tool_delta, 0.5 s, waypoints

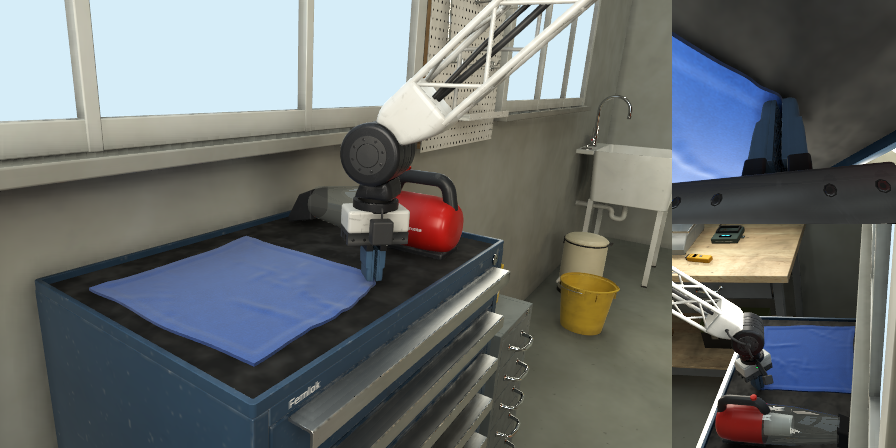R 66 291 746, 0 100 0, 98 0 19, 3. Camera 1267, 1 28 96, 100 -3 0

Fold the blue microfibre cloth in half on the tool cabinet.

R505494452500500500497
